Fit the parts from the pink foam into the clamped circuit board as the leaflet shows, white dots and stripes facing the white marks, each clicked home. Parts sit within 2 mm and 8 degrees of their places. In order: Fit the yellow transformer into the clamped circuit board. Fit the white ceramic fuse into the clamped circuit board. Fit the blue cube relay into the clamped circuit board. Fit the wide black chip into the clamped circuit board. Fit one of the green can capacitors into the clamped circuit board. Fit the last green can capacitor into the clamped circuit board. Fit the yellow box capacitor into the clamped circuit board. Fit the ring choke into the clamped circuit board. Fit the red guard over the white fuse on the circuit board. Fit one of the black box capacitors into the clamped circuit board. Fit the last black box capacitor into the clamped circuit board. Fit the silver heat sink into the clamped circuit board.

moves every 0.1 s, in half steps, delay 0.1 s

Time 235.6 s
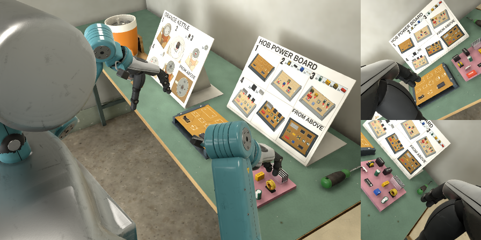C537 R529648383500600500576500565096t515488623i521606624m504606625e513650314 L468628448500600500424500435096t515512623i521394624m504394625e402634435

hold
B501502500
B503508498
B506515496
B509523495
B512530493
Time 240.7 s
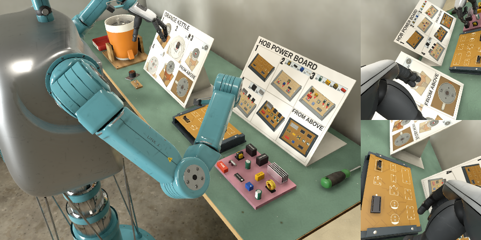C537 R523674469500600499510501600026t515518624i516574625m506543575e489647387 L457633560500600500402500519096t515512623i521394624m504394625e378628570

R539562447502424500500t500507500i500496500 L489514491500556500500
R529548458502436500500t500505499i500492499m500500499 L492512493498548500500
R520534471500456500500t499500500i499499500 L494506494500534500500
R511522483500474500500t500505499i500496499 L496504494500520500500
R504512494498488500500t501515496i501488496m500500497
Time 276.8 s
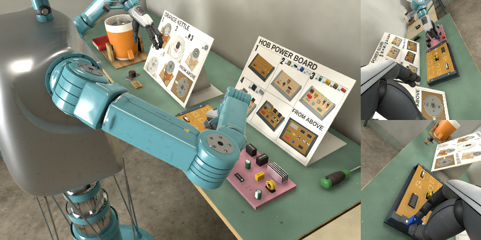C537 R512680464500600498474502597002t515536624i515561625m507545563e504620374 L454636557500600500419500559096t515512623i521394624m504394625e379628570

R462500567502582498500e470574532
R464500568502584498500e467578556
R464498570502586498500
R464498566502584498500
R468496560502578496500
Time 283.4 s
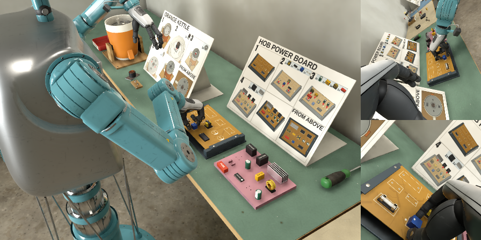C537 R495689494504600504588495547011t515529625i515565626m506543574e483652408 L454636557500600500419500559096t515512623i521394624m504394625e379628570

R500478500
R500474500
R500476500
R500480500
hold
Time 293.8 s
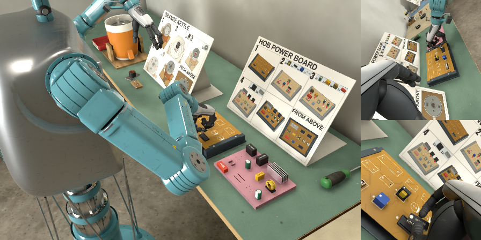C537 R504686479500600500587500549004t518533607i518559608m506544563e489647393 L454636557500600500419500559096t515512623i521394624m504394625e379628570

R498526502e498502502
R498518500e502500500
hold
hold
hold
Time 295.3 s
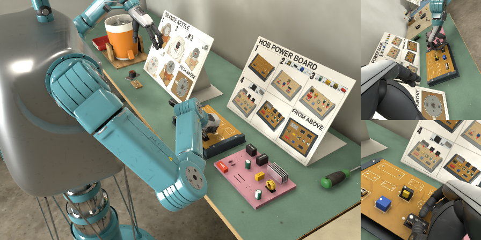C537 R504691479479595525587506549004t518533607i518559608m506544563e487647381 L454636557500600500419500559096t515512623i521394624m504394625e379628570

hold
R502502500
hold
R502504500
R502504500502500500500
R500506500
hold
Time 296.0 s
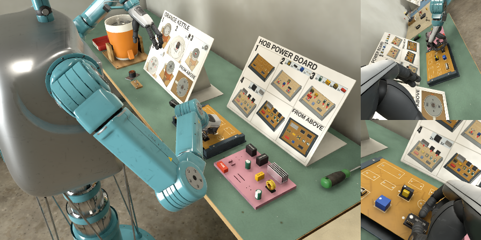C537 R504692479480594526587505550004t518533607i518559608m506544563e487647381 L454636557500600500419500559096t515512623i521394624m504394625e379628570

hold
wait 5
R500502500
hold
hold
hold
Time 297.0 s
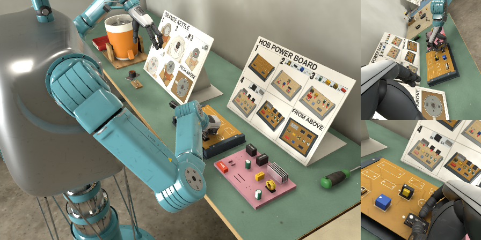C537 R504693479480594526587505549004t518533607i518559608m506544563e486647381 L454636557500600500419500559096t515512623i521394624m504394625e379628570

R498502502
R498506502
R500508500
R500508500
R500510500
R500512500
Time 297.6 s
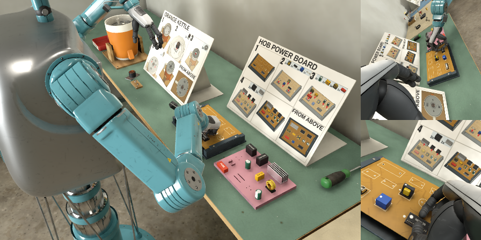C537 R504693479480594526587505549004t518533607i518559607m506544563e486648381 L454636557500600500419500559096t515512623i521394624m504394625e379628570

R500514500
R500514500498500500500
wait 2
R500508500
R500502500
R500498500
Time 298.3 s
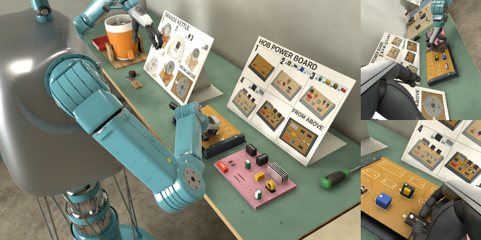C537 R504693479480594526587505550004t518532606i518559607m506544563e486648381 L454636557500600500419500559096t515512623i521394624m504394625e379628570

R500496500
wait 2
Rt500504498i501496499
Rt500502499i500499499
Rt500499500i500501500
Rt500498500i500502500
Rt500497500i500503500
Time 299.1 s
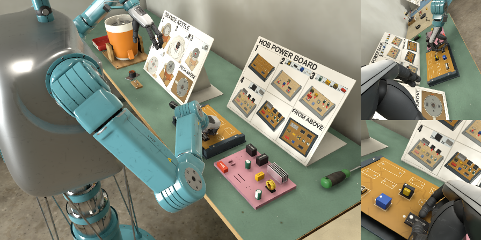C537 R504693479480594526587505549004t518532607i518559608m506544563e486648381 L454636557500600500419500559096t515512623i521394624m504394625e379628570

Rt500496500i499505500m500499504
Rt500498500m500500506
Rm500500506
Rm500500506
Ri500501500m500500505
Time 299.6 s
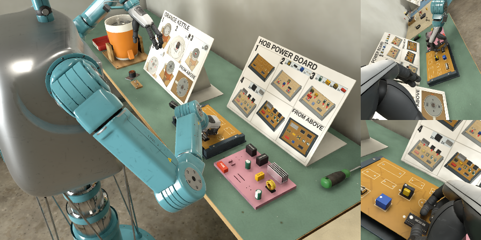C537 R504693479480594526587505550011t518529607i518564608m506544569e486648381 L454636557500600500419500559096t515512623i521394624m504394625e379628570

Rm500500504
hold
hold
R500494500
R500486500
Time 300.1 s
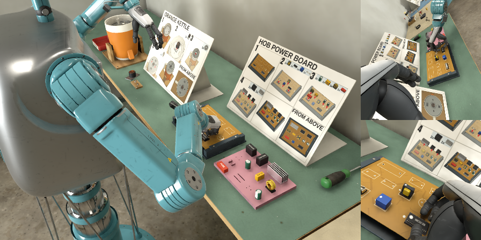C537 R504693479480594526587505549011t518529607i518566608m506544574e486648381 L454636557500600500419500559096t515512623i521394624m504394625e379628570

R500478500
R500470500
R500466502
R500468500e514486501
R500474500
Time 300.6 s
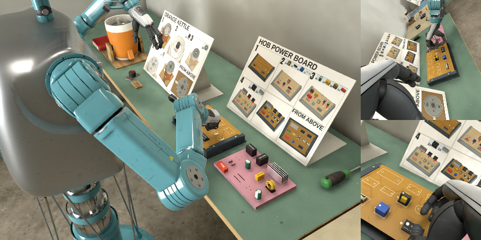C537 R504686480480594526587505549011t518529607i518566608m506544574e488646381 L454636557500600500419500559096t515512623i521394624m504394625e379628570

R500482500
R500490500
hold
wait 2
Rt500499501i500501502m500500501
Rt500493508i499509511m499501509
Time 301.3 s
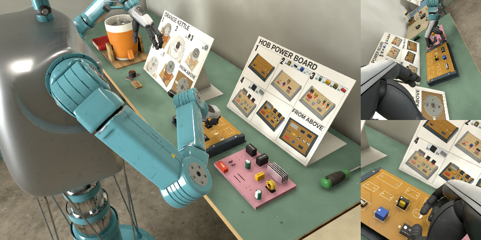C537 R504682479480594526587505549011t518529607i518566608m506544574e490644381 L454636557500600500419500559096t515512623i521394624m504394625e379628570

Rt501481516i501523517m498514535
Rt500468515i503534513m499537547
Rt499472509i506528505m501557538
Rt498478501i506515500m502543517
Rt498489499i504505499m502525502
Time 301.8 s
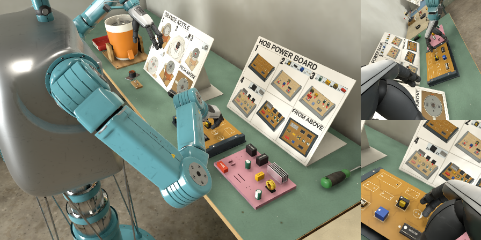C537 R504682479480594526587505549085t517495625i521603625m505588625e490644381 L454636557500600500419500559096t515512623i521394624m504394625e379628570

Rm501512499
Rt499498499
Rt499505501i500498501m500498500
R502498498500494500500t499512501i500492501m500489500
R506496496500486498500t500517501i500489501m500488500
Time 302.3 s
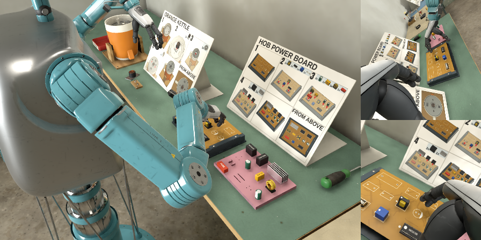C537 R504682479480594526586505550096t515491624i524604625m507603625e490644381 L454636557500600500419500559096t515512623i521394624m504394625e379628570

R513498489498474496500t500514500i500488500m500488500
R519500483496460496500t500513500i500490499m500488500
R528500474494440494500t500513500i500490500m500488500
R534500468494426492500t500514500i500488500m500488500
R538500466496418492500t500512500i500487500m500488500e549424485
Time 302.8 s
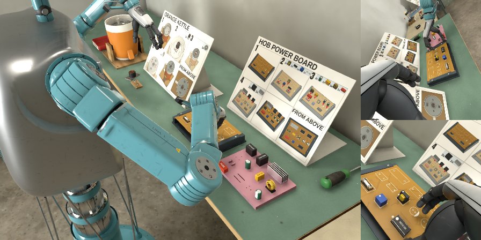C537 R509682475476596513562505578055t515514624i524585625m507583625e495637377 L454636557500600500419500559096t515512623i521394624m504394625e379628570

R538500464497418490500t500509500i500488500m500488500e548422497
R540498463501418490500t500508500i500488500m500489500e535444508
R538498464501416490500t500500499i500499500m500499500
R538498462503412490500t500499500i500498500m500498500
R538498460505406490500i500499500
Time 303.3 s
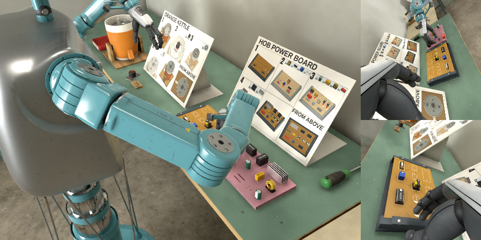C537 R519682464482598496492503600031t515525624i524571626m507569625e505622377 L454636557500600500419500559096t515512623i521394624m504394625e379628570

R539500457505400490500t500504499i500495499m500496499
R541500455507398490500t500501500i500497500m500498500
R541500453509400491500i500499500
R537500456510406493500t500503500i500499500m500498500
R534504460508416496500t500501500m499500500
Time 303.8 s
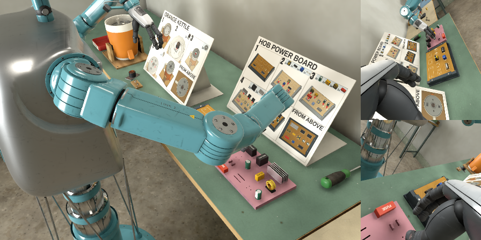C537 R530682452496600495418500557027t515525624i524568625m507567625e509621391 L454636557500600500419500559096t515512623i521394624m504394625e379628570

R530512466506430496500m500499500
R524520472506446498500t500504499i500497499m500498499
R515520481502462498500t500500501i500501500m500499500
R507516490500478498500t500504500i500499500m500499500
R504508494500490498500t500506499i500497500m500497499
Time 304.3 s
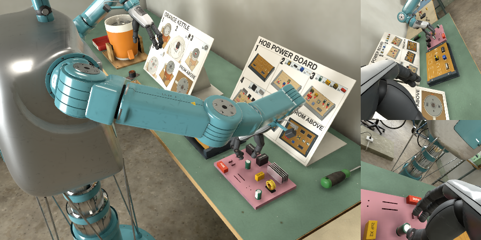C537 R536686446500600500401500510023t515528624i524566625m506565625e510619404 L454636557500600500419500559096t515512623i521394624m504394625e379628570

Rt500499500i500500501m500502500
hold
Rm500503501
Ri500501500
R502504500
R502510502
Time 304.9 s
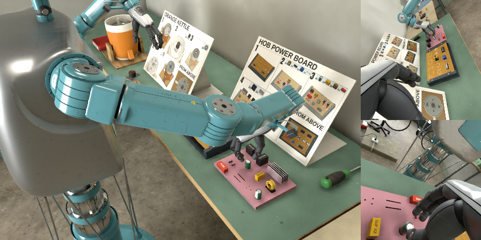C537 R536686445500600500400500508024t515527624i524566626m506566625e510619405 L454636557500600500419500559096t515512623i521394624m504394625e379628570

R502514502
R502518500
R502520500
R502520500
R500516500
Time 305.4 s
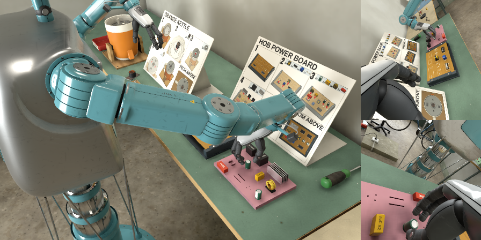C537 R537690445500600500400500508024t515527624i524566626m506566625e509620408 L454636557500600500419500559096t515512623i521394624m504394625e379628570

R500512500
R500508500
hold
R500500500498498500500
Rt500503500i500496500m500497500
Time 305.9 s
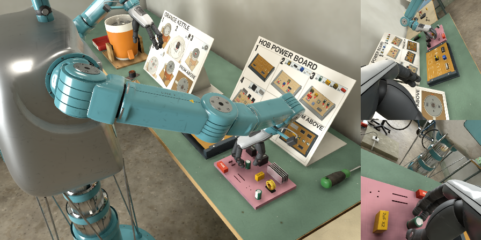C537 R537693445500600500400500508024t515527624i524566626m506566625e508621410 L454636557500600500419500559096t515512623i521394624m504394625e379628570

R500500502500500500500t500505500i500494500m500495500
R500500500i500494500m500495500
Rt500504500i500494500m500495500
Rt500504500i500494500m500495500
Rt500501500i500498499m500495500
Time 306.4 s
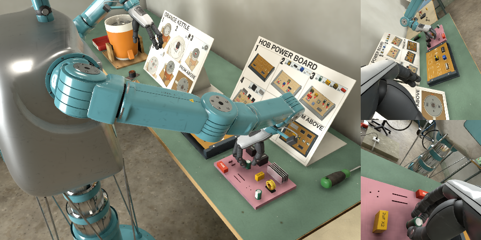C537 R537693445500600500400500508014t515532624i524560626m506561625e508621411 L454636557500600500419500559096t515512623i521394624m504394625e379628570

Ri499497499m500499500
Rt501509497i499495498m500497498
Rt501516495i498492498m499495497
Rt501513496i499493498
Rt501512496i499492497m500494497
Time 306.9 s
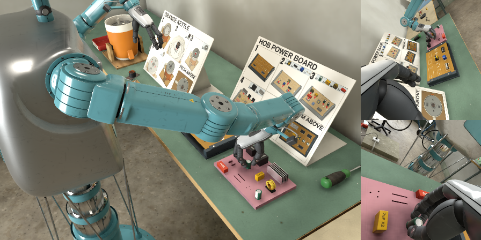C537 R537693445500600500400500508010t515533624i524558626m506559625e508621410 L454636557500600500419500559096t515512623i521394624m504394625e379628570

Rt501512496
R500492500t501513496
R500478500i498493498
R498454502500502500500e514478467
R498430504500506500500
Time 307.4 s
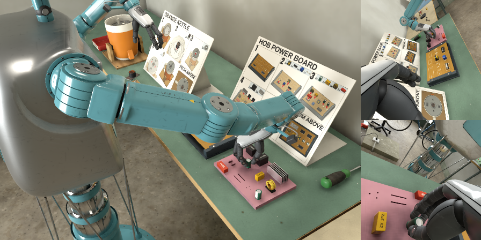C537 R537691445500600500400500507009t515533624i525557625m507559625e509621409 L454636557500600500419500559096t515512623i521394624m504394625e379628570

R496434506500516500500
R493460510500526502500t502515495i498492497m499493497
R491484515500536502500t502517494i498491496m499492496
R487496521500546502500
R484500527502558500500
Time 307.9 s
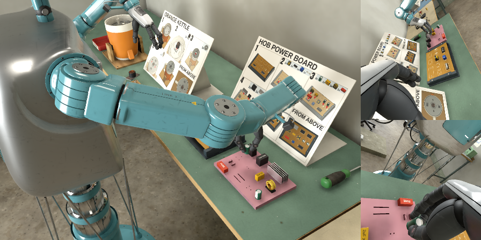C537 R536678448500600499403500525009t515534624i524557625m506558625e511617399 L454636557500600500419500559096t515512623i521394624m504394625e379628570

R480500531502568500500
R478500533502578500500e488508431
R478502537500586500500
R476502540502590500500
R476500540502592500500
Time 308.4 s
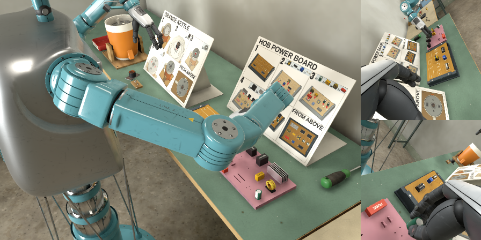C537 R531678456500600499438501578008t515534624i525556625m506558625e508619383 L454636557500600500419500559096t515512623i521394624m504394625e379628570

R476498538502588500500
R476500538502584500500
R476500538502580500500
R476500538502578500500
R476500540502580500500
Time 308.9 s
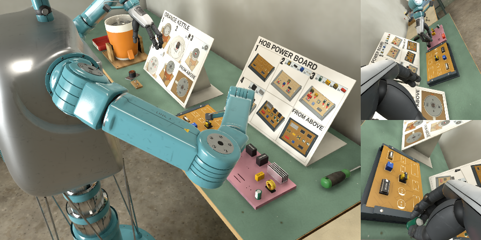C537 R525678466500600499511501599008t515534624i525556625m506559625e504620374 L454636557500600500419500559096t515512623i521394624m504394625e379628570

R478500539502586498500
R479498541502590498500
R479498541500592498500
R478500539500590498500
R478500535500582498500
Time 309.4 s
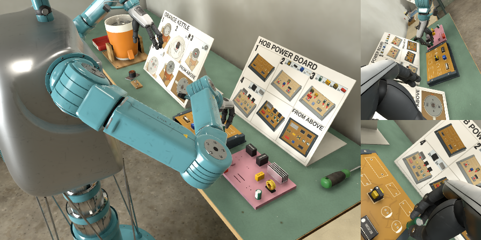C537 R519678476500600500577500563008t515534624i525556625m506559625e501633387 L454636557500600500419500559096t515512623i521394624m504394625e379628570

R480500533498574500500t503517494i497492497
R484500527498562500500
R485502523498552500500
R489504517498540500500
R491508513498528500500
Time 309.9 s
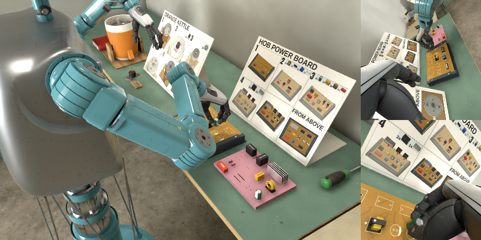C537 R514678484500600500600500506008t515534624i524557625m506558625e494642410 L454636557500600500419500559096t515512623i521394624m504394625e379628570

R494518506498516500500
R496528504500508500500
R498530502
R500526500e500502498
R500514500
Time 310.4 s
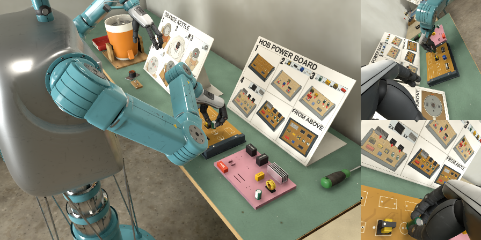C537 R513683486500600500600500491008t515534624i524557625m506558625e490645416 L454636557500600500419500559096t515512623i521394624m504394625e379628570

R500504500
hold
hold
hold
R502502500498504498500
R502504500496506498500
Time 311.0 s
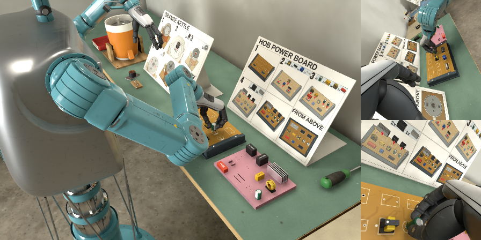C537 R513685486500600500600500491008t515534624i524557625m506558625e490645416 L454636557500600500419500559096t515512623i521394624m504394625e379628570

R502504502498506498500
R502504500498504500500
hold
hold
hold
R500502502500500498500
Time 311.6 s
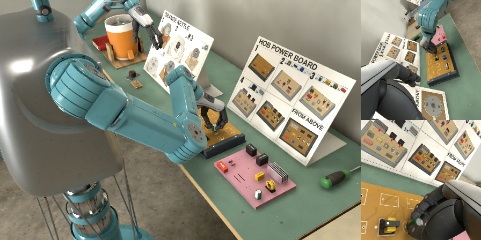C537 R513686486501600498599499487008t515534624i524557625m506558625e489645418 L454636557500600500419500559096t515512623i521394624m504394625e379628570

R502502502
R502502500
R502504500500498500500
hold
R500504500
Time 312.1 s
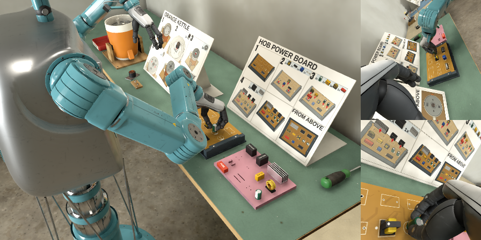C537 R513686486502600498599498488008t515534624i524557625m506558625e489645418 L454636557500600500419500559096t515512623i521394624m504394625e379628570

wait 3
R500504500
R500506500t501517494m500491496
R500510500
R500512500
R498514500
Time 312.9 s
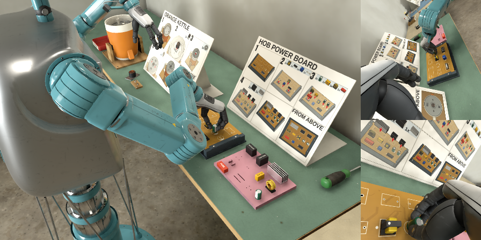C537 R513687486502600498599498488008t515534624i524557625m506558625e489645417 L454636557500600500419500559096t515512623i521394624m504394625e379628570

R498516500
R500516500
R500514500
hold
hold
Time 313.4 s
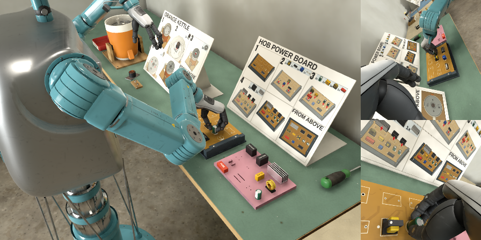C537 R513688487502600498599498488008t515534624i523556625m506558625e489645417 L454636557500600500419500559096t515512623i521394624m504394625e379628570

R500508498
R500504498
R500500498
R500498498
hold
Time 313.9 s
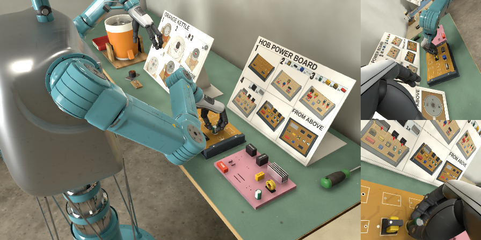C537 R513688486502600498599498488009t515534624i524557625m506559625e489645417 L454636557500600500419500559096t515512623i521394624m504394625e379628570

hold
Rt501509498i499496499m500495498
Rt499500500i500499500m500499500
Rt500499500i500501500m500501500
R500500500t500499500i500502500m500502500
Rt500498500i500502500m500503500
Rt500498500i500503500m500503500
Rt500495500i500508500m500505500
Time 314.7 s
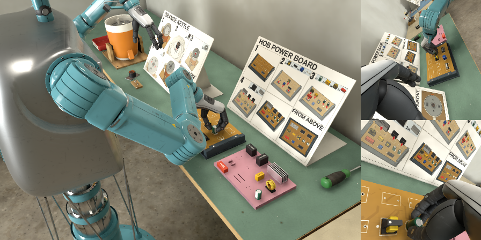C537 R513688486502600498599498488014t515531624i524559626m506561625e489645417 L454636557500600500419500559096t515512623i521394624m504394625e379628570

Rt500496500
Rt500498500i500504500m500503500
hold
hold
hold
R500488500
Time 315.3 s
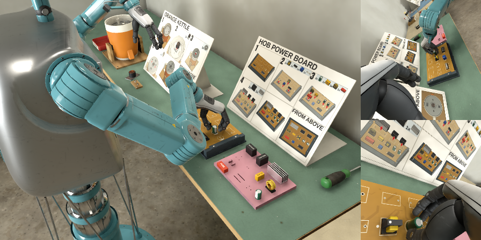C537 R513688486502600498599498488024t515527624i524566626m506566625e489645417 L454636557500600500419500559096t515512623i521394624m504394625e379628570

R500474498
R505468486500504500500
R512472469500508500500
R521482447500514500500
R527494424500518500500e514500441
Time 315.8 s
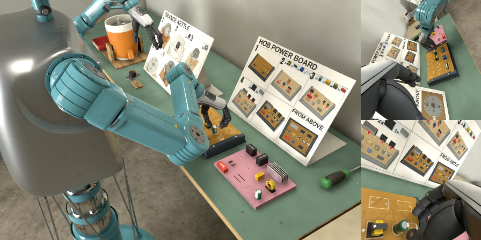C537 R515681482502600498599498484024t515527624i524566626m506566625e490644415 L454636557500600500419500559096t515512623i521394624m504394625e379628570

R536500402500524500500e513500421
R541502385502528502500e508500409
R542502377500530502500e504498404
R544500377500528500500e502490406
R544500377500528500500e498484406
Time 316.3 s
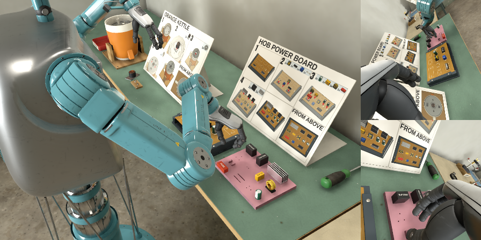C537 R524681454501600499592499462024t515527624i524566626m506566625e493644395 L454636557500600500419500559096t515512623i521394624m504394625e379628570

R542500377500530500500e494480408
R543500381500530500500
R541502389500526500500
R534512408500522500500
R527520426500518500500
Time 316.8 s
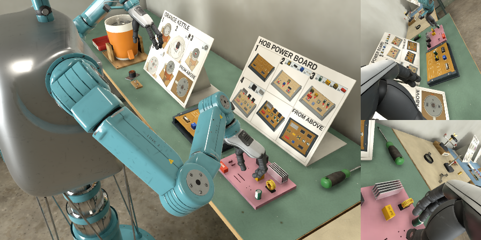C537 R535682423500600500580500440024t515527624i524566626m506566625e491639371 L454636557500600500419500559096t515512623i521394624m504394625e379628570

R517524453500512500500
R508520473500506500500
R503512490
hold
hold
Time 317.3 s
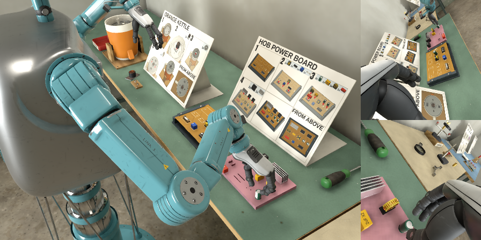C537 R538686414500600500575500434024t515527624i524566626m506566625e488637364 L454636557500600500419500559096t515512623i521394624m504394625e379628570

hold
R500506502
R502512502
R502518502
R502520502500502500500
R500520502
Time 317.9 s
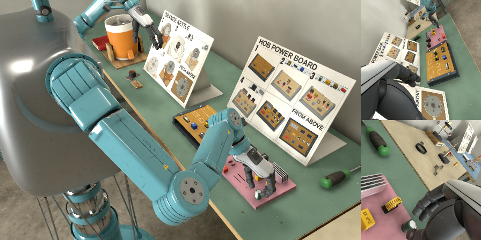C537 R539689414500600500575500434024t515527624i524566626m506566625e488638365 L454636557500600500419500559096t515512623i521394624m504394625e379628570

R500518502
R500514500
R500510500
hold
hold
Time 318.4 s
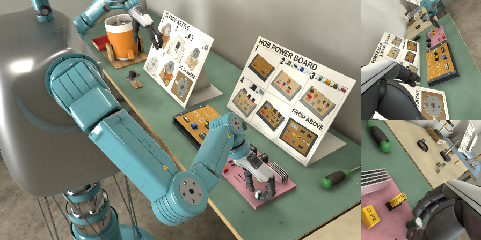C537 R539693414500600500575500433024t515527624i524566626m506566625e487640366 L454636557500600500419500559096t515512623i521394624m504394625e379628570

Rt500502500i500497500m500497500
Rt500505500i500494500m500495500
Rm500495500
Rt500504500i500494500m500495500
Rt500504500i500494500m500495500
Rt500501500i500494500m500495500
